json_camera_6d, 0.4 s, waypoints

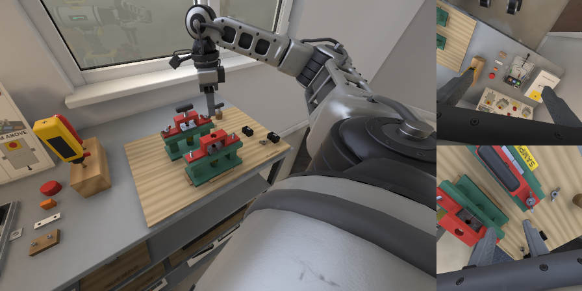R -21 -117 486, 8 76 65, -8 -64 76, 44. L -378 -85 -21, 0 72 69, -67 51 -54, 110. Base. Head -48 44. Camera 429, 0 -72 -69
{"right": {"position": [-0.021, -0.117, 0.486], "rotation": [-0.994, 0.107, -0.010, -0.077, -0.642, 0.763], "gripper": 0.044}, "left": {"position": [-0.378, -0.085, -0.021], "rotation": [0.741, 0.466, -0.483, -0.671, 0.513, -0.535], "gripper": 0.110}, "base": [0.000, 0.000, 0.000], "head": [-0.833, 0.763]}

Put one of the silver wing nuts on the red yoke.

{"right": {"position": [-0.026, -0.172, 0.575], "rotation": [-0.861, -0.193, 0.471, 0.486, -0.589, 0.646], "gripper": 0.044}, "left": {"position": [-0.378, -0.085, -0.021], "rotation": [0.741, 0.465, -0.484, -0.671, 0.513, -0.535], "gripper": 0.110}, "base": [0.000, 0.000, 0.000], "head": [-0.833, 0.763]}
